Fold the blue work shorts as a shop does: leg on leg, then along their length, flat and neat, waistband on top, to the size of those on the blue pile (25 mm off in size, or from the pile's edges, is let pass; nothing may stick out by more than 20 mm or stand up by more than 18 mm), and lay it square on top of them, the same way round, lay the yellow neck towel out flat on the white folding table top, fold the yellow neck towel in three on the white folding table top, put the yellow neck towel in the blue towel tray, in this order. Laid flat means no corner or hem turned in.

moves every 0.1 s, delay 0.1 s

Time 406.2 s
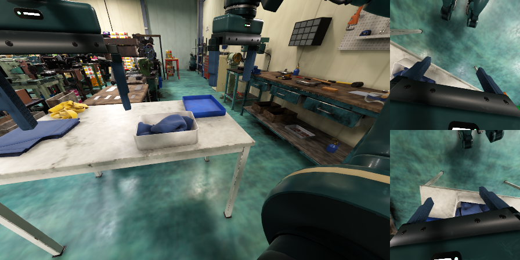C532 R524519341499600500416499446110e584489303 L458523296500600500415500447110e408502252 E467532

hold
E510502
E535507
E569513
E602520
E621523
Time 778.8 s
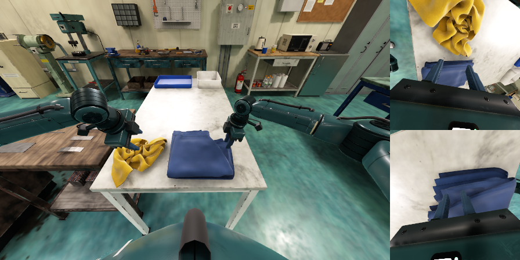C540 R538612358486599506501506400028e598551301 L447586338508590542500457590055e378542276 E500540

R505488490516499502500
R506488487517499502500
R506489486516499502500 L499500500
R506491485515499503500
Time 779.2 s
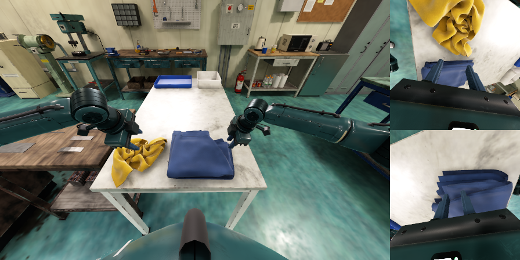C540 R540607354483594528501529404028e608550294 L447586338508590542500457590055e378542276 E500540

R506491485516499503500e523497476
R505491488515500502500
R503494493510500502500
R501499497
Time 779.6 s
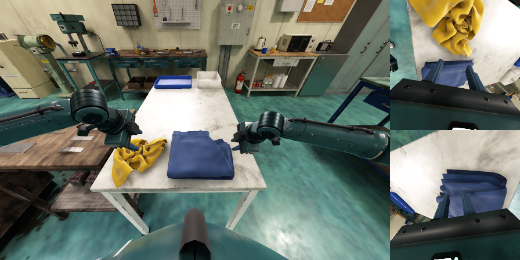C540 R542604348479586547501549413028e617549285 L447587338508590543500457590055e378542276 E500540

hold
hold
L490508493504499501500
L480516485509498502504
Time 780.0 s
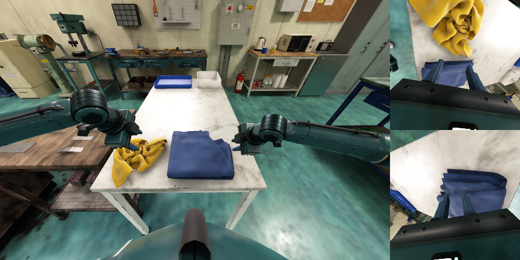C540 R543603348479585548500550413028e619550283 L447587338508590542500457590055e378542276 E500540

L473521479512498502500
L472522478512499502497
L472524479512499503500
L473526480512498503500
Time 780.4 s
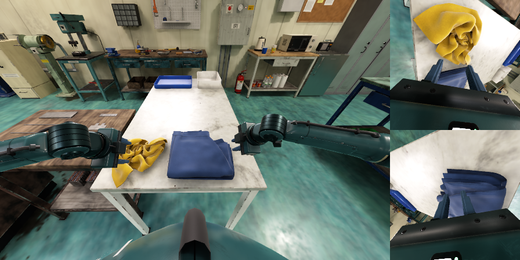C540 R543603348478585548500550413028e619550283 L436596330504582557500443582056e371545261 E500540

L476526482512498503500
L479527484512498502500
L485530488511499501500
L488533491509500501503
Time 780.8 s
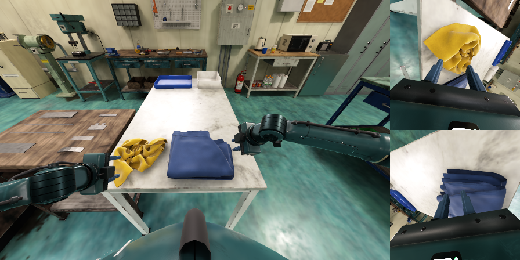C540 R543603348478585548500550413028e619550283 L427605323500572569500431572056e367546245 E500540

L490535494508500501500
L491536495508500500500
L494534496508500500500
L497529498508500500500
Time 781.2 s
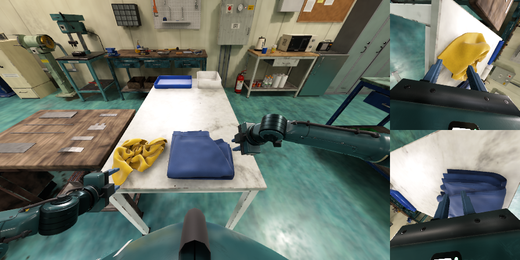C540 R543604348479585548500549413028e619550283 L423622320499562578500422562059e367549243 E500540

L498526500505500500503
L498533502
L498540504e505516518
L498503504499500499500
